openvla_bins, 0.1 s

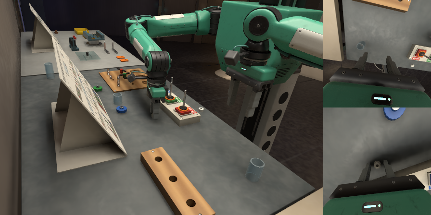R -29 22 887, -7 88 48, -23 -48 85, 40. L 209 -3 603, -8 87 48, -47 -45 76, 57. Base. Camera 453, 7 -88 -48

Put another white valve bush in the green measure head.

128 128 128 128 128 128 62 128 128 128 128 128 128 132 128 128 128
